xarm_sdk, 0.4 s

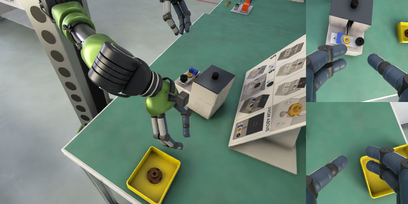R 487 -462 131, 52 -31 -80, -48 -88 3, 24, tips 0 -21 145, 12 20 146, -12 20 146. L 425 -132 246, 43 -44 -79, -43 -87 25, 28, tips 0 23 145, 12 -22 147, -12 -22 146. Base. Camera 479 -709 522, -16 65 -74, 97 24 0
right.set_servo_cartesian([487.1, -461.9, 130.7, 178.1, -36.8, -27.5])
right.set_gripper_position(161)
right.move_thumb(0.0, -21.2, 145.1)
right.move_index(11.5, 19.7, 146.5)
right.move_middle(-11.5, 19.9, 146.4)
left.set_servo_cartesian([425.1, -131.8, 245.8, 162.5, -34.3, -16.5])
left.set_gripper_position(191)
left.move_thumb(0.0, 23.4, 145.0)
left.move_index(11.5, -22.1, 146.5)
left.move_middle(-11.5, -21.9, 146.2)
base.move(0.0, 0.0, 0.0)

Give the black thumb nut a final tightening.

finish()
